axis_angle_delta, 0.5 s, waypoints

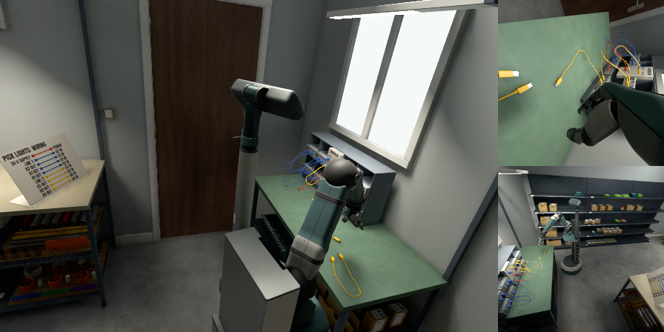R 592 223 187, 53 -36 -77, 28 93 -24, 21, tips 15 22 124, 15 72 125, 7 44 74. Base. Camera -403 -444 918, 45 79 -41, 89 -45 10

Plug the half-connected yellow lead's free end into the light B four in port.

position: 0.0 0.0 0.0; gripper: 2.1; thumb: 0.0 0.0 0.0; index: 0.0 0.0 0.0; middle: 0.0 0.0 0.0
base: 3.8 0.0 -0.1
